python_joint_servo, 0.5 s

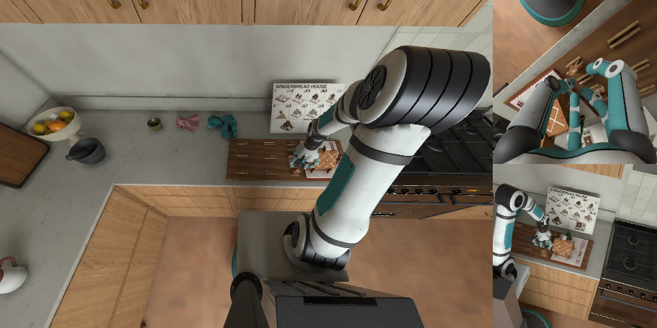R joints 13 19 129 0 32 -12, 447 -87 132, -1 0 -100, 100 -1 -1, 16, tips 0 -12 147, 41 -13 147, 11 15 147, -11 15 146, -37 -12 147. Torso joints 830. Camera 10 187 851, 51 1 -86, 1 -100 0
arm.servo_j([0.220, 0.332, 2.260, -0.006, 0.553, -0.207])
arm.gripper.move(0.016)
arm.move_thumb(0.000, -0.012, 0.147)
arm.move_index(0.041, -0.013, 0.147)
arm.move_middle(0.011, 0.015, 0.147)
arm.move_ring(-0.011, 0.015, 0.146)
arm.move_little(-0.037, -0.012, 0.147)
torso.move(0.830)

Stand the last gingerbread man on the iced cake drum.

arm.servo_j([0.223, 0.405, 2.266, -0.004, 0.468, -0.214])
arm.move_middle(0.010, 0.015, 0.146)
arm.move_ring(-0.011, 0.014, 0.146)
